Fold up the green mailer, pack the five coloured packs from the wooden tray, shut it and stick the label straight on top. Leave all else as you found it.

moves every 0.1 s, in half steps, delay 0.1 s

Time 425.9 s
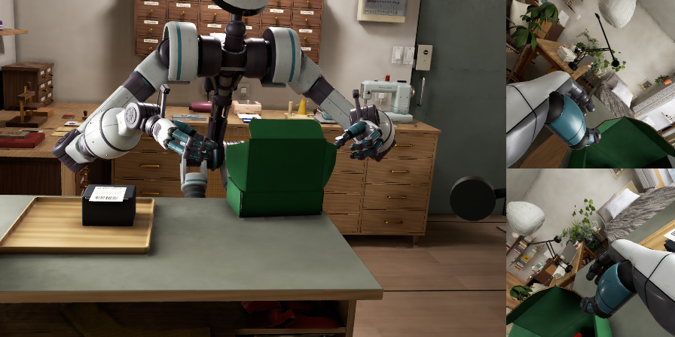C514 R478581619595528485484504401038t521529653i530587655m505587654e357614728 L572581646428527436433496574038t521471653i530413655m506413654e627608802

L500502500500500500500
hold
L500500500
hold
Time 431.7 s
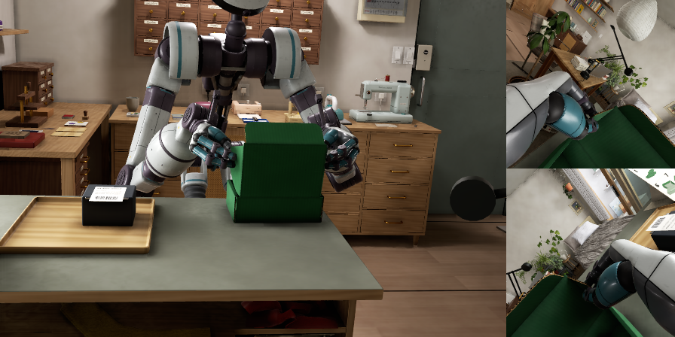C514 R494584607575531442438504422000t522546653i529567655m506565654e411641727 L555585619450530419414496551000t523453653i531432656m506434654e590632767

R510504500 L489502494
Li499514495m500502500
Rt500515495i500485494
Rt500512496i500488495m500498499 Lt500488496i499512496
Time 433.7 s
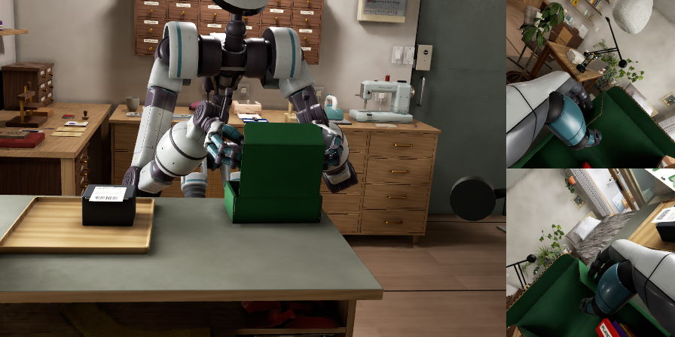C514 R503584614579532447443506418044t521527654i530594652m506589655e414641727 L543584622445531423417494556044t521473654i529406653m506412654e588632766

Ri500493502 Li500507501
Ri500494502 Li500507501
Ri500495501 Li501507501
hold
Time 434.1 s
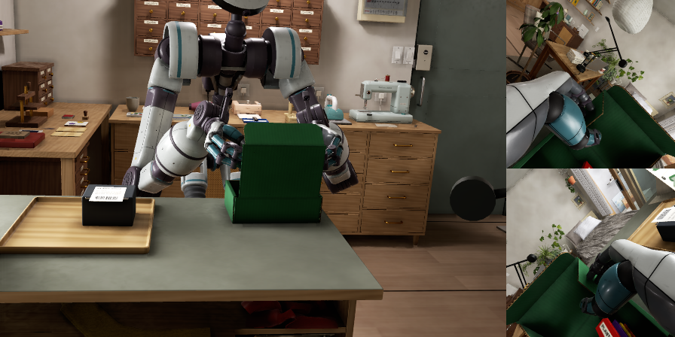C514 R503584614579532447443506418041t521527654i530588655m506589655e414641727 L543584621445531423418494556041t521473653i529411654m506412654e588632766

hold
hold
hold
R485498497502492500500t500504500i500496500m500496500e465490491 L511498504502506500500t500496500i500506499m500503500
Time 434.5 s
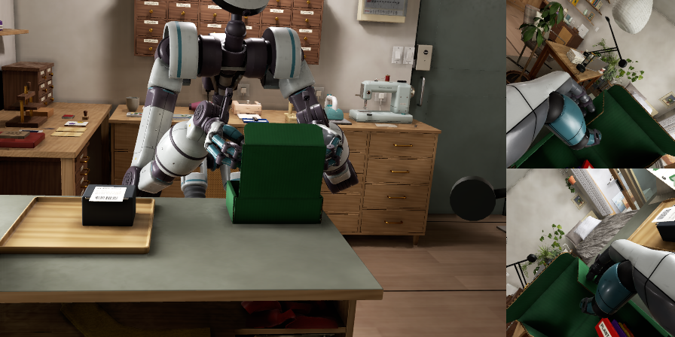C514 R503584614579532447443506418040t521527654i530587654m506589655e414641727 L543584621445531423418494556039t521473653i530413655m506412654e588632766

R470498494504486499500t500506500i500495500m500494500e437480483 L524498507504514501500t500495500i500505500m500505500
R459498488504476499500 L538498504505524503500t500495500
R458500485503470497500t501508498i500495499m500497499 L543500499503530503500t500497499i500502499m500501500
R459500478501466496500t501516496i500490498m500495498 L546502494501534504500t501490498i500506498m500503499
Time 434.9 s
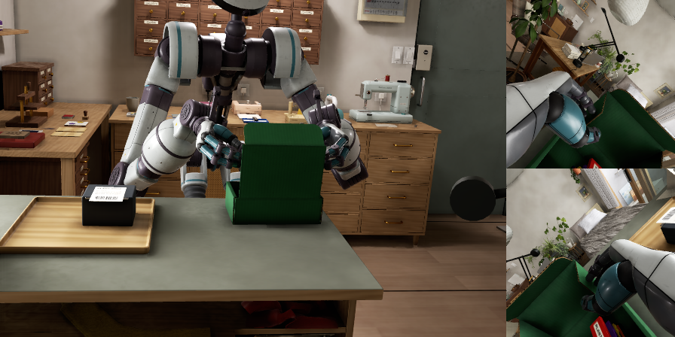C514 R497584613586532460455509411028t522534653i530582654m506583655e398636723 L549584622434532432427491567030t522468653i530418655m506416654e601625769

R464502477501464496500t499500500i500501500m500499500 L541502491499536504500t501489497i500508498m500503499
R469500480501462496500t499496501 L535502492499538504500t500495500i500504500m500502500
R472500485501462496500 L530504498499538504500t499505501i500495501m500500501
R473502489501462496500t500496501 L529502500499536504500
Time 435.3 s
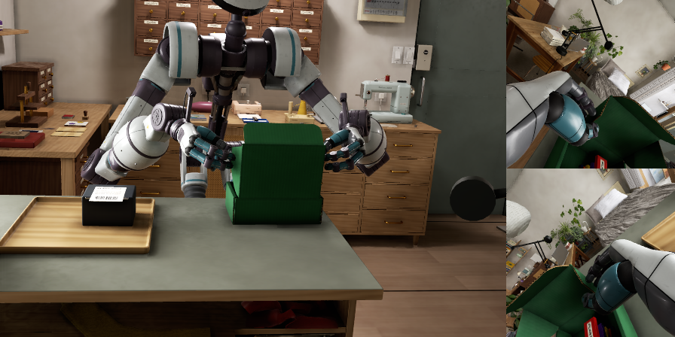C514 R491584610594530484480511403026t521535653i530582654m506582655e378624719 L555585622418530451446490584020t522461652i530423654m506418654e618610772

R474502491501462496500 L527502500499536504500
R475502489501464496500 L529502500501536504500
R474504485501464496500 L530504498501536504500
R468504474501468496500e469450470 L540504487499532504500
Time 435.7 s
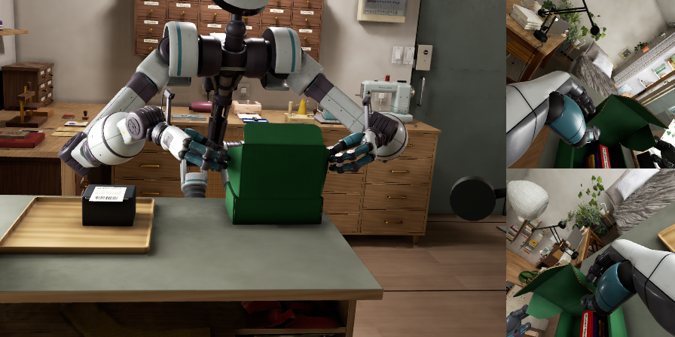C514 R487584609596528509505512401028t521533653i530582654m506582655e365611713 L560585623408528473469489594028t521466653i530418654m506418655e626600771

R463506459499472496500e493468469 L548506475499528504500e486496456
R472508445e519486465 L546504459e483494448
R488508435500494498500e535496464 L536504447500506500500e480492447
R505508446 L520506451500502500500e480496453
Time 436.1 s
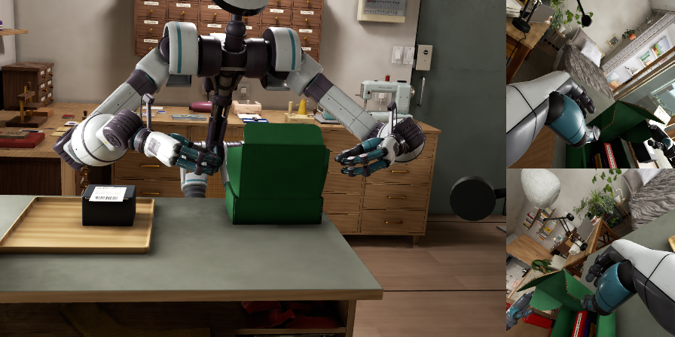C514 R481586599594526521518511402028t521533653i530582654m506582655e367607706 L569586616404526485482489598028t521466653i530418654m506418655e623599761

R510506461 L508506461
R508504480 L499504478
hold
hold
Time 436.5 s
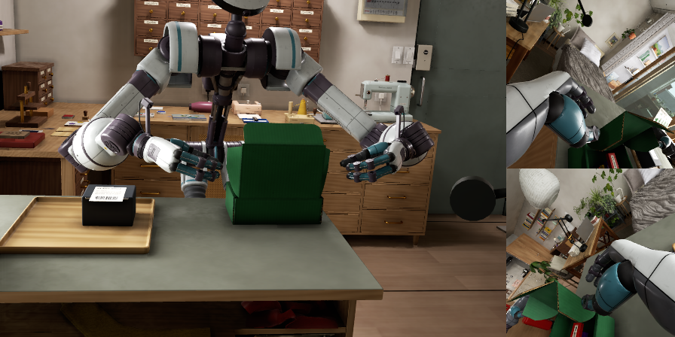C514 R483586594594526521519511402028t521533653i530582654m506582655e371607703 L570586610404525486482489598028t521466653i530418654m506418655e620599755

hold
hold
L500502500
R509496504 L489498496498500500500
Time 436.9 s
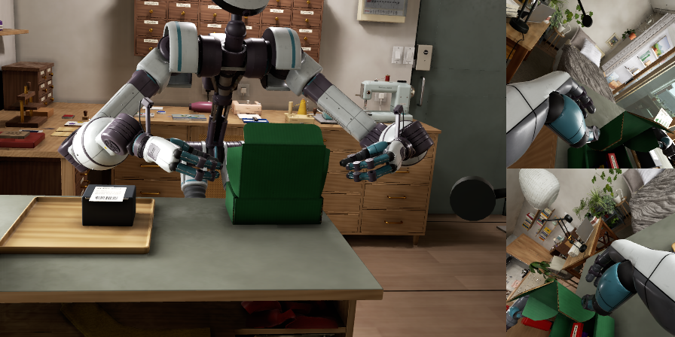C514 R483586594594526520518511402028t521533653i530582654m506582655e371607703 L570586611404526485482489598028t521466653i530418654m506418655e620599756

R523486511496498499500 L465492489496504499500
R536484515496494499500 L450488488496508499500
R538492514498490498500 L453492492496512501500
R535498511500486498500 L462500494498514502500
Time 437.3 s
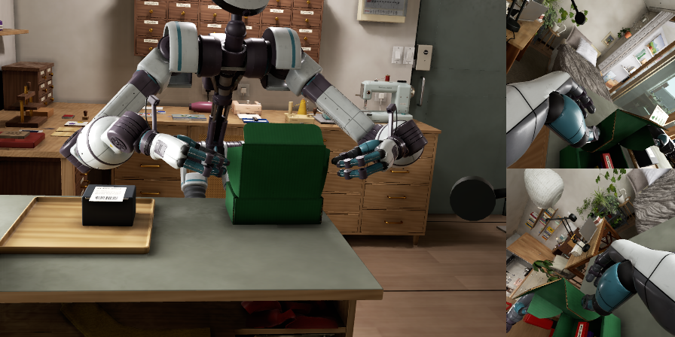C514 R488584597594526523522509403028t521533653i530582654m506582655e373607701 L562585609404525489487492599028t521466653i530418654m506418655e617600752

R534500507500482498500 L464502493500518502500
R531500503500480498500 L466498493500520502500
R531502503500480498500 L465498491500520500500t500501501
R529500502500482498500 L469502490500518500500t501501501
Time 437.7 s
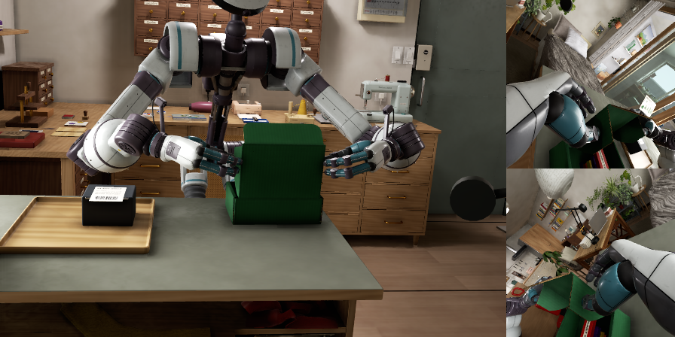C514 R495584598590524536535508407028t521533653i530582654m506582655e381608697 L555585608403524502500492600028t521466653i530418654m506418655e612600744

R531500500502482498500t501501500 L469500490500518502500
R524500499500486500500 L478502492500516502500
R515500501500492500500 L487500495
R502498502t501501499
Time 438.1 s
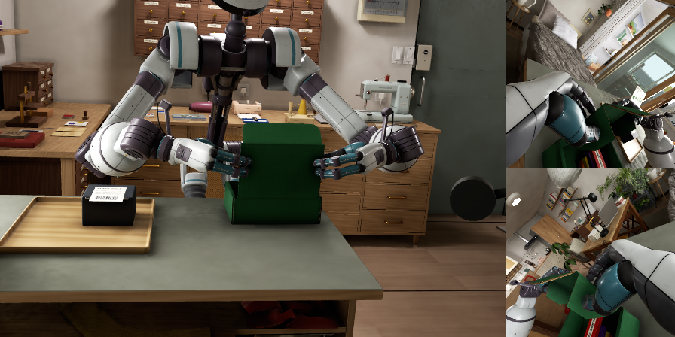C514 R500584599586524545544508411028t521533653i530582654m506582655e387608693 L550585607404523513511492599029t521467654i530418654m506418655e607598737

hold
Lt501499500
hold
hold
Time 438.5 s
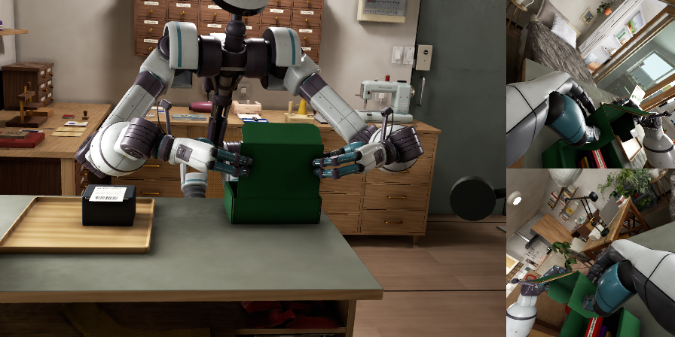C514 R499584599586524545544508411028t521534653i530582654m506582655e387608693 L550585607404523512511492599028t521467654i530418654m506418655e607598737

R498500511490496500500 L495502513489502496500t501499499
R494500522480492500500t501501501 L487502527480506492500e507514521
R494502530473492500500 L487504534476504491500e508518529
R495504532471496500500t500499501m500499500 L491502533473502489500
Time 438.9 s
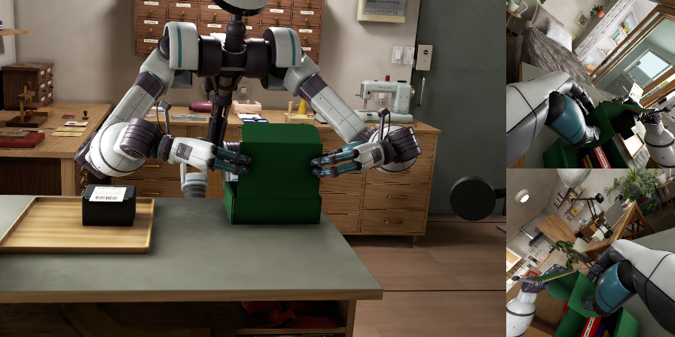C514 R498584602584529545548498412027t522534653i530582654m506582655e386609695 L549585611405529512513502599027t522465653i530417654m506418655e609601741

R495508532473500500500t500503499i500498499m500498499 L492508530473500489500t500501500
R494510530473502500500t500504498i500497499 L492510530476500491500
R496514528473500500500t500504499m500498500 L492512528476500491500t500499500i500501500m500501500
R496516528473500500500t500502500i500497500 L494512528474500491500t500495499i500503499m500502499
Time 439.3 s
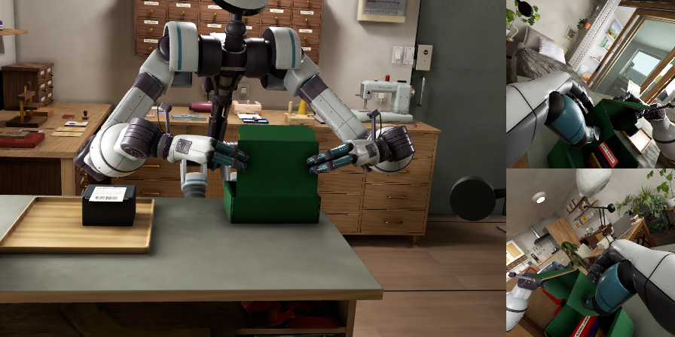C514 R497586608585537538547480414025t522536652i530582654m506580654e383613701 L547587617408538505513520597028t522466653i530416655m506418655e609606748

R497518525473500500500t499503500i500496500m500498500 L493514526474500491500
R497518525473502500500 L494518522478498492500
R499512516i500497500 L497512513487498495500
R501508506494500501500t499501500i500498500
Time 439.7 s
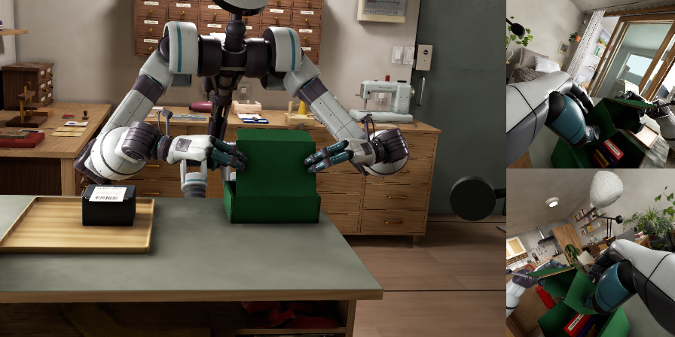C514 R496589613585543530546466418023t522537653i530581654m506580654e382618707 L547590622410543498514534593025t522464652i530418654m506419654e609611754

Ri500499500
Rt500499500 L500502498500502500500t500498500
L500502498
Ri499500500
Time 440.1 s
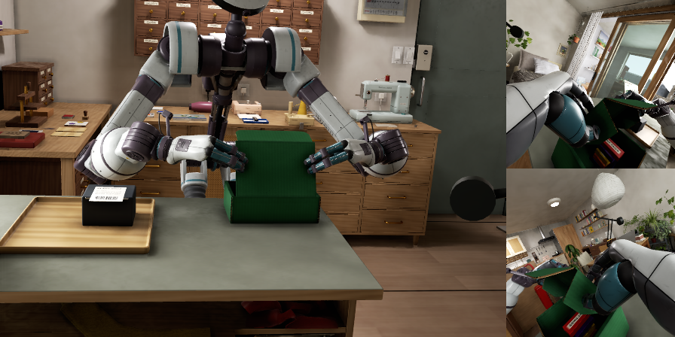C514 R496589612585544530547466418024t522536653i530581655m506579654e382618707 L547590622410543498515534593025t522464652i530418654m506419654e609610754

Rm499500500 Lt500497500i499502500
Lm500501500
R502506508496500501500t500499500 L497506505495498497500i500503500
R499510515488502503500 L494510511489498494500m500502500
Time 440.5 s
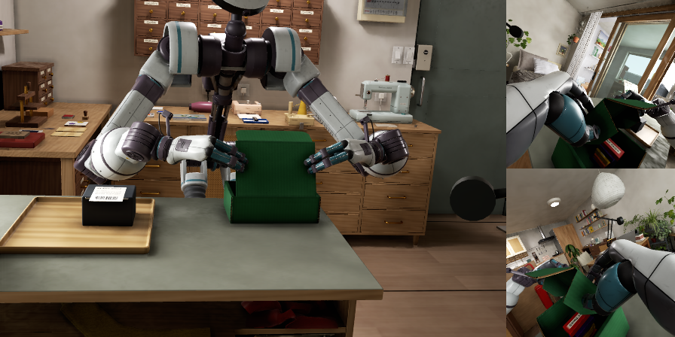C514 R496589613585544530547465419025t522536653i529581655m505580654e382618707 L547590622410544498515535593024t522464653i530418654m506419654e609611754

R498514521482502502500 L492512518484498491500t499498499
R498512521480504502500e485510524 L492510518481496490500i500501500m500501500
R498514521480504502500 L494514518481496490500t499499500
R498514519480504504500 L494516518481496490500t500499500i500499500
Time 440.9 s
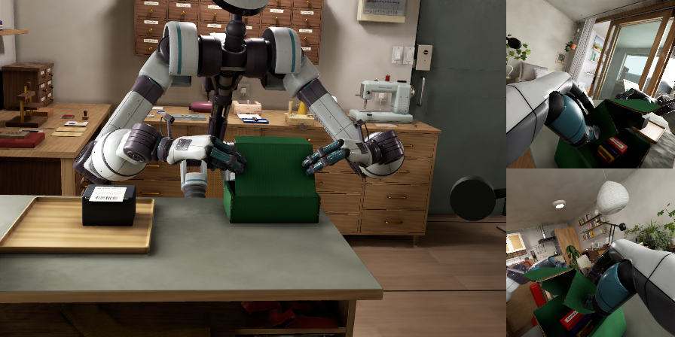C514 R496592617584549521545455423026t521535653i529581655m505580655e379620712 L546592625414549490515545588024t521464653i530419654m506420654e608614759

R498516519480502502500 L494520518482496492500t500500501
R499514516480504502500 L495518515482496492500e498516529
R500516518480504502500 L493520516484496491500m500501500
R499516516480504502500 L495518515483496489500
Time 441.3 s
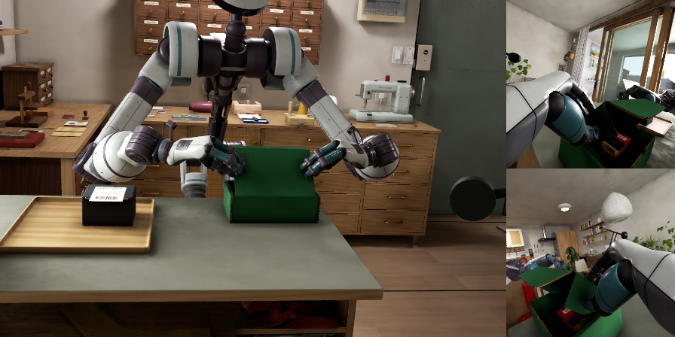C514 R495595620584553511544445429027t520534653i529581655m505581655e377623717 L545596628417553481516555582026t521465653i530418654m506419654e608618765

R501514512486502503500 L494516511488498492500t500500499m500501500
R501506504
R500502500500500500500
Lt502500500
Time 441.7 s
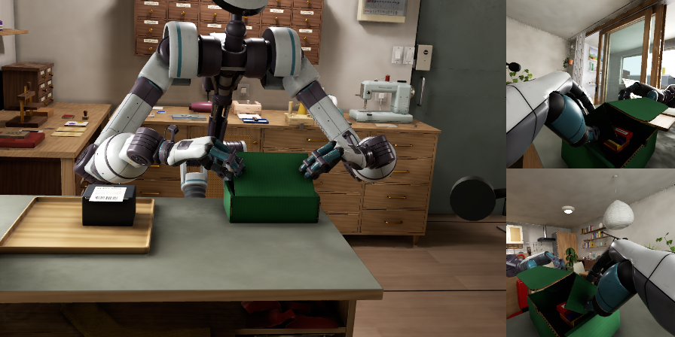C514 R495596621583555507544441432027t520534653i529581655m505581655e377624720 L545597629419554477517559579027t520466653i530418654m506418655e607619767

hold
R500502502498498502500t501500500m500499500 L498502500500502498500t501500500m500501500
R500500502497496507500t500499500m500501500 L498500500501504494500t499500500m500499500
R498496502497492513500i500501500 L498496502501508485500t500501500i500499500
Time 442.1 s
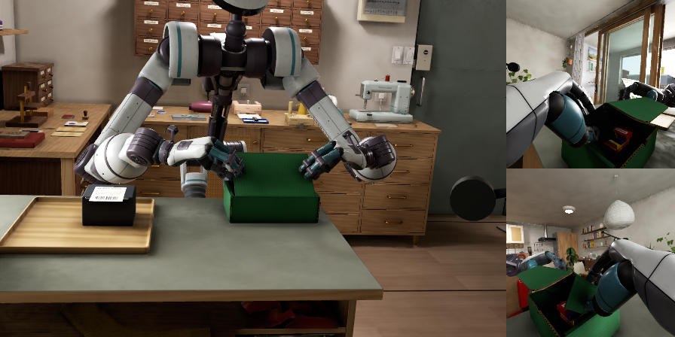C514 R495597621582557508546441434028t520533653i529581655m505581655e377624719 L545597629420556478519559579028t520466653i530418654m506418655e608619767

R495492505494490518500t500499500m500501500 L497492507500512480500m500499500
R494490510491486522500t500499500i500502500m500501500 L498488509498516474500t501501500i500498500m500499500
R494492511487484527500t501497500i500503500m500502500 L498488511500518469500t501502500i500498500m500498500
R496490509488482529500t501493500i500507500m500506500 L502478510503514469500t501505500i500495500m500496500
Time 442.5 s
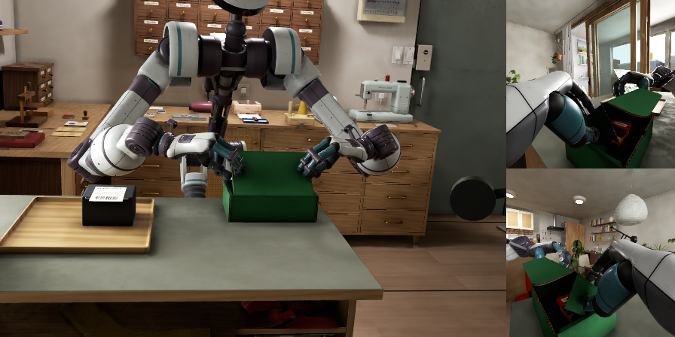C514 R493595623572569511561446442031t520532653i529584655m505583655e373616713 L545596631429569485537554575032t520468653i530416654m506416655e613611762

R497492507488482531500t501490500i500510499m500509499 L508468509508504470500
R498492502488482531500t501492500i500509499 L512454508511492473500t500503500
R502490498488482529500t501498501m501504500 L512446508515482474500t500501500i500501500m500498500
R503490495488480529500t501501500i501502500 L508444507515476476500t501500500i500501500
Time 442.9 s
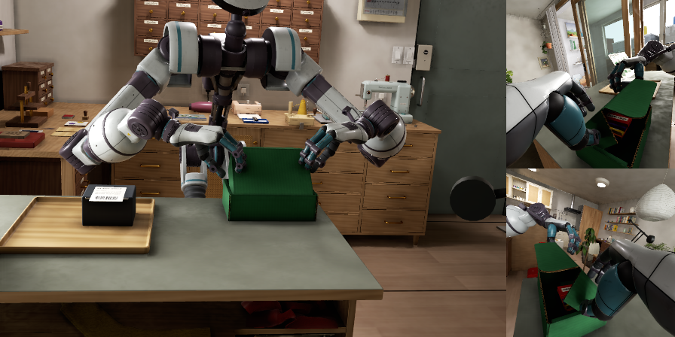C514 R492595624554583512578456455050t521523653i529595654m505592654e371607702 L547589633445583489544540580040t520472653i530412654m506412655e621599758

R503492493488482529500 L499448506515474476500
R503494493489486525500t500501500i501499501 L481460508517476476500i500499500
R503496497492488520500i500498501 L468468511517476476500
R502498500495492513500i500496500 L454476514515476476500
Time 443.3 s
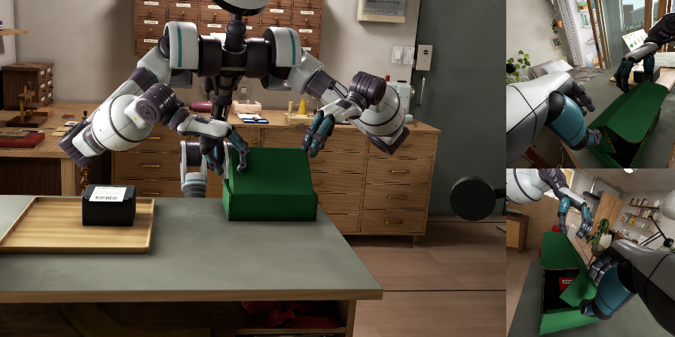C514 R492593623538592510589468467049t521524653i530596655m506592655e374599694 L545580635461592491534523591040t521472653i530412654m506411655e626588752

R502500498496494509500i500496500 L450480515515476474500
R500500498497496507500i500495500 L448486513517476474500
L445494510517474476500
Ri500497500 L440506509517474476500
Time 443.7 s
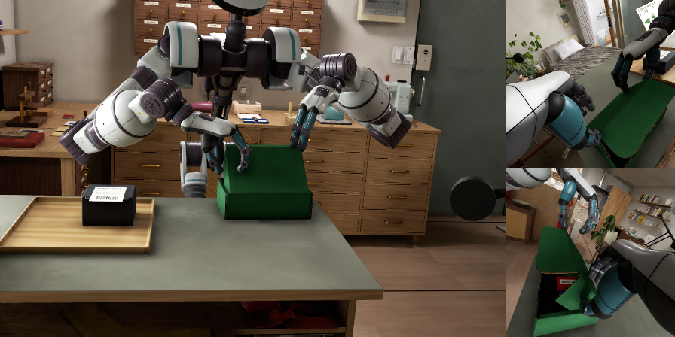C514 R492593623532594510591472470047t521524653i530591655m506592655e375597691 L536578638479598497519508598041t520473653i530412654m506411655e622581740

L437514510517476476500
R502500500i500501500 L439518509515478476500t504498500e451472427
Rt503504500 L444520506514480479500t506496500
L456516503511484483500t508494500
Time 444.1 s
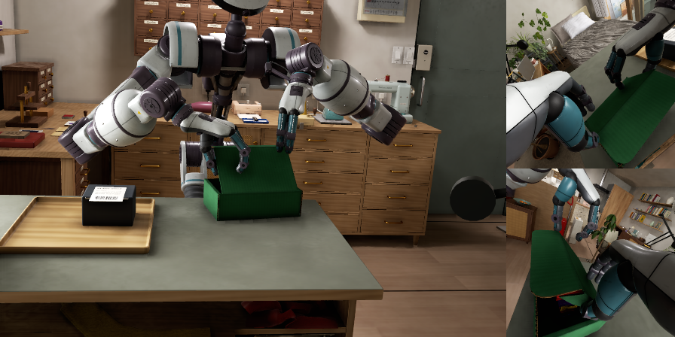C514 R492594622532594510591472471051t518520653i530591655m506592655e375597691 L525581640495600505503495600044t517476653i530412654m506411655e612575726

Rt505507500 L468512503508490488500t508494500
Rt506508500 L480508500503494495500t512492501
Rt507509500 Lt514490500
R507496505500502500500t508510499 L494506499500498500500t517488500
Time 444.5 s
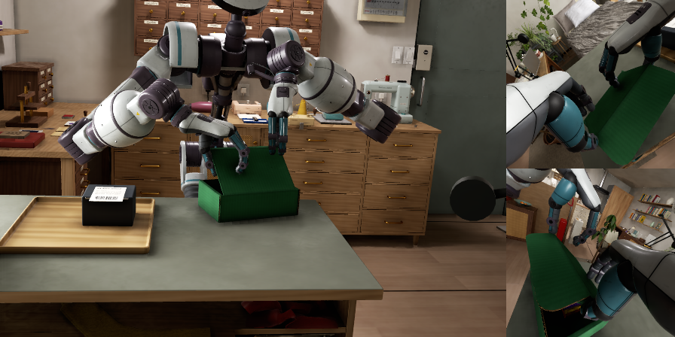C514 R491594622533594510591471471051t518520653i530591655m506592655e375597692 L522582641500600508498492600047t513479653i530412654m506411655e608574721

Rt508511499 Lt518486499
R507498505t509511499 Lt519485499
Rt509510499 Lt520484499
L491504498t521482498
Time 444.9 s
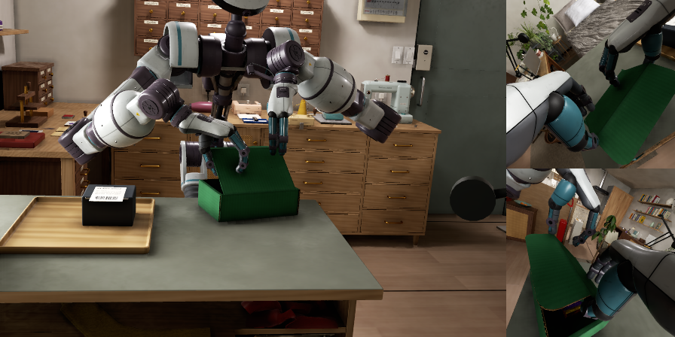C514 R491594622533594510591471471048t519523653i530591655m506592655e375598692 L522582641501600509498491600047t514479653i530412654m506411655e608573721

Rt509510500 Lt522481498
Lt522481497
Lt522480496
Rt499494500 Lt522479496
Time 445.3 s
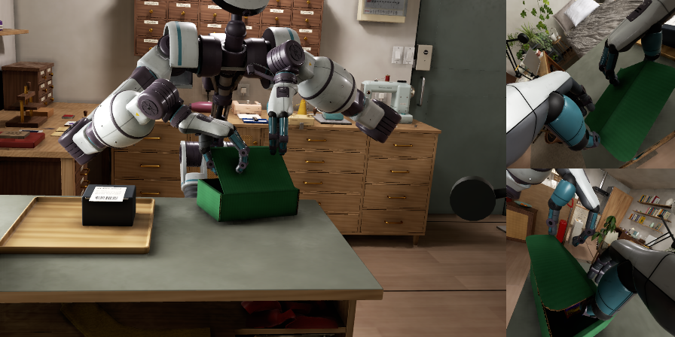C514 R491594622534594511591470471047t521525653i530592655m506592655e375598692 L523582641501600509498491600045t518477654i530412654m506411655e608573721

Rt496478500
Rt496481502 Lt522479495
Lt520480495
hold
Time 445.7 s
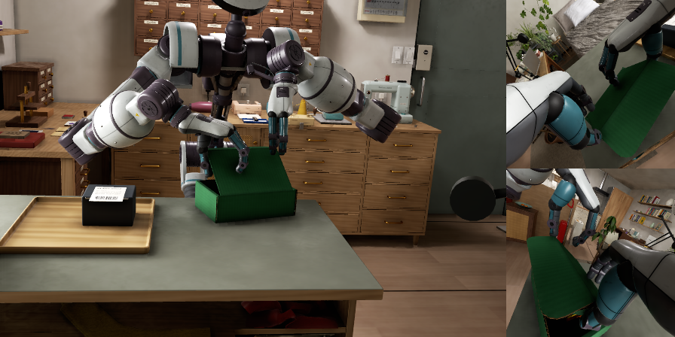C514 R491594622534593511591470471074t510497652i530591655m506592655e375598692 L522582641501600509498491600041t523473653i530412654m506411655e608573721

Rt506504503 Lt518481495
Rt507504503 Lt517481495
Rt508503502
Rt509498500
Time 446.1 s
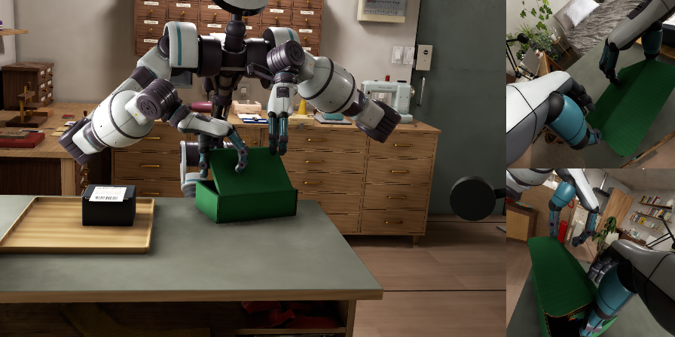C514 R491593622534593511591470472080t508491651i530591655m506592655e375598692 L523582641501600509498491600040t522472653i530412654m506411655e608573721

Rt510496499
Rt511497500
Rt511503503 Lt516484496
Rt510503503
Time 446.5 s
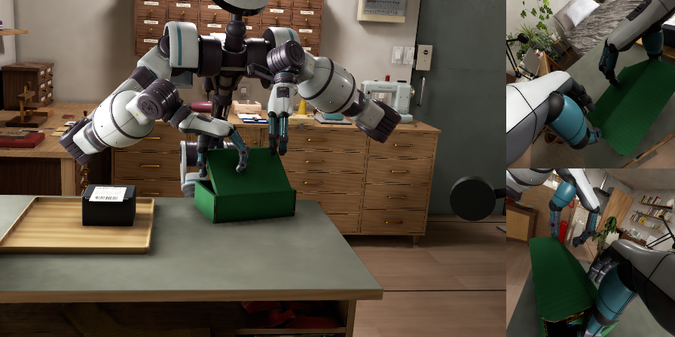C514 R491593622534593511591470472088t512484649i530591655m506592655e375598692 L522582641501600509498491600037t523470653i530412654m506411655e608573721

Rt509503502 Lt515486496
R510502508t509504502
R508506510 Lt515486497
R506508511t509503502 Lt515487497
